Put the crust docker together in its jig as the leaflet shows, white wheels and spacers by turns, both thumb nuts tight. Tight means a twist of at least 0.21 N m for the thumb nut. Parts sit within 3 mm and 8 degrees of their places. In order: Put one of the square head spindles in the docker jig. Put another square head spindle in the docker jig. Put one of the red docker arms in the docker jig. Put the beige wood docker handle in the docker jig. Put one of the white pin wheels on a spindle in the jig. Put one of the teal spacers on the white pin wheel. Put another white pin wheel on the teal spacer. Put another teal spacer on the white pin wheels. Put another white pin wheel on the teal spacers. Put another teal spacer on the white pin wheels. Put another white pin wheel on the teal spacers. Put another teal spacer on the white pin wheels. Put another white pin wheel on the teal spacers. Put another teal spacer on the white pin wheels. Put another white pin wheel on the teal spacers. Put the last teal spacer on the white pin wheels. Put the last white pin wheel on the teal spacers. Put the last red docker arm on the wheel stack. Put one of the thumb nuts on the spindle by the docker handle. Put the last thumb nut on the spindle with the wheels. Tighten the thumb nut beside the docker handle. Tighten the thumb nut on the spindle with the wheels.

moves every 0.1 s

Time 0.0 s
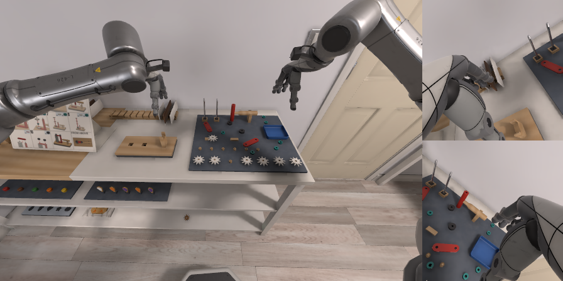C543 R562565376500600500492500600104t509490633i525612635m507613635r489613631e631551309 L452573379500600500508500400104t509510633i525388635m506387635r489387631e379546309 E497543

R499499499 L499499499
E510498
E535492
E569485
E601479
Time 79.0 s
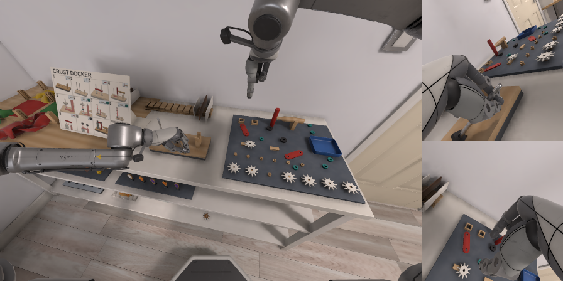C546 R531562369500600500528500596024t514523634i517579635m507547580r489544571e607513317 L472621354540591512423541450000t519450632i526443636m505454631r489454560e361562291 E500546

L499497505498499499500t502481491
L500498504498499499500t502482491m501502499
L500499502t502482491m501501500
L500499501499499500500t502482491
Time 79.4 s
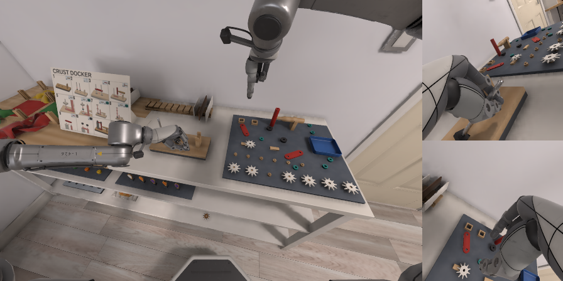C546 R531562369500600500528500596024t514523634i517579635m507547580r489544571e607513317 L472620356542590510425541447000t519449632i526442636m506455630r489454560e362561292 E500546

Lt501487494i497512495m500499500
Lt501487494r500500501
Lt501486494i496513495
Lt501483492i495515494m500501499
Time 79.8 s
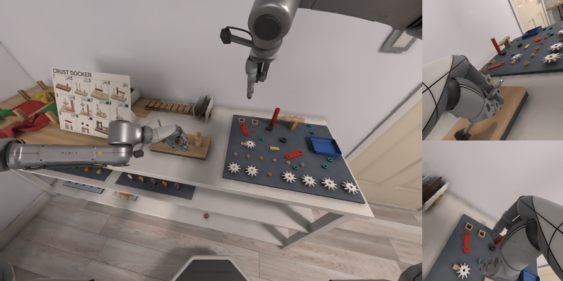C545 R531562369500600500528500596024t514523634i517579635m507547580r489544571e607513317 L472620357542590510426540447000t519449632i527442636m506455630r489454561e362561292 E500546

Lt501482492
Rt500499500i500502501m500500501 Lt501485493i496514494m500501500
Rt499492501i501509502m499501510 Lt501487495i496513495m500499501
Rt497481501i502520502m498515537 Lt501483491i496516493m499504499
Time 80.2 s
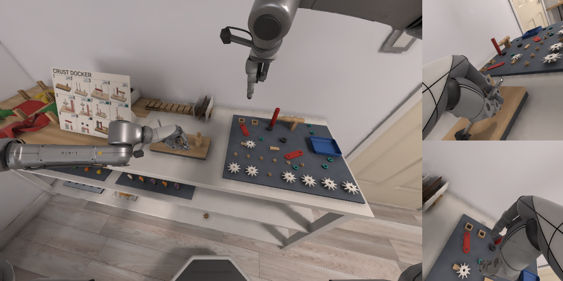C545 R531562369500600500528500596031t513518635i517585637m507547586r489544571e607513317 L472620357542590510426540447000t519448632i526442636m506455630r489454561e362561292 E500546

Rt496475500i507526500m497544551 Lt501482491
Rt496476498i504522498m499559542 Lt501482491r500500499
Rt498484497i507514497m502545518 Lt502482491i494514494
Rt499492498m502525502 Lt502482491
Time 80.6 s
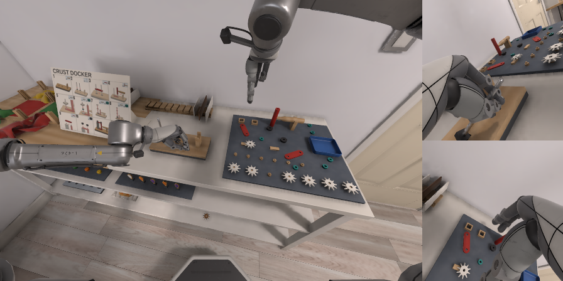C546 R531562369500600500528500596099t509492633i524610636m506604635r489544571e607513317 L472620357542590510426540447000t519448632i527443636m506456631r489454560e362561292 E500546

Rm502512500 Lt502482491
Ri501503499 Lt502482491i495515494
Lt502482491
Rt501505501i500500499m500496500 Lt502482491
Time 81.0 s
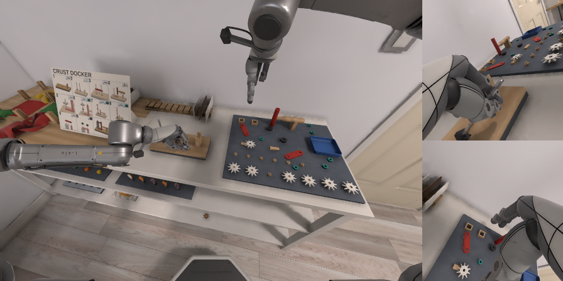C545 R531562369500600500528500596104t509490633i526610636m507613635r489544571e607513317 L472620357542590510426540447000t519448632i525441637m506456631r489454560e362561292 E500546

R499500498501500500500i500502499m500499500 Lt502482491i497517493
R498500496502500501500t500510502i500499500m500497500r500500499 L500499500t502482491
R496500494502500502500t500503500i500503499m500498500r501500500 L500499501499499499500t502482491
R495501492503500502500t501504500i500500499m500494500r501500500 L500499501t502482491i494514494
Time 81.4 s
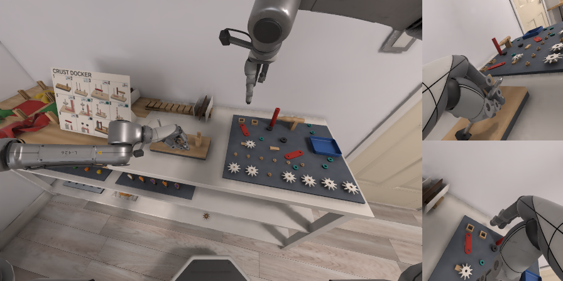C545 R530562367499600502528498596093t510498634i525605637m507609635r490544571e607513317 L472620357543590509426540446000t519448632i529444636m506456631r489454560e362561293 E500546

R493502491504500502500i500498498m500492500r500500501 L500499501499500499500t501482491
R491503489505500503500t501505500i500496498m500490500 L500499502499500499500t501482491
R489503487505500504500t501507500m500489500r499500500 L499499502498499499500t500493498i497509497m500495502r500500502
R487503484506500505500t502510500i501496499m500489500 L499499502498499499500t500493497r500501502
